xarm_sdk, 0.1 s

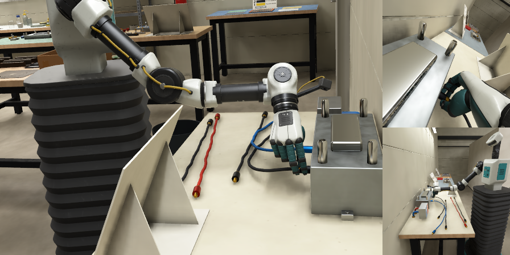R 540 -469 56, 17 -5 -98, -28 -96 0, 11, tips 14 33 124, 23 61 125, 5 58 125, -10 42 57, -22 41 51. Base. Camera 297 -1586 521, -1 96 -29, 100 -2 -9
arm.set_servo_cartesian([539.6, -468.8, 55.8, -180.0, -10.0, -16.5])
arm.set_gripper_position(100)
arm.move_thumb(13.6, 33.1, 124.0)
arm.move_index(23.1, 61.2, 125.4)
arm.move_middle(5.1, 57.6, 125.1)
arm.move_ring(-9.9, 42.3, 57.1)
arm.move_little(-22.0, 41.4, 51.3)
base.move(0.0, 0.0, 0.0)

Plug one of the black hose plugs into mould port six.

arm.set_servo_cartesian([539.6, -469.2, 56.1, -180.0, -10.0, -16.5])
arm.set_gripper_position(210)
arm.move_thumb(14.7, 26.1, 124.0)
arm.move_index(24.1, 67.8, 125.4)
arm.move_middle(6.2, 67.8, 125.1)
arm.move_ring(-9.9, 40.6, 63.3)
arm.move_little(-20.9, 39.4, 58.1)
base.move(-0.1, 0.0, 0.0)
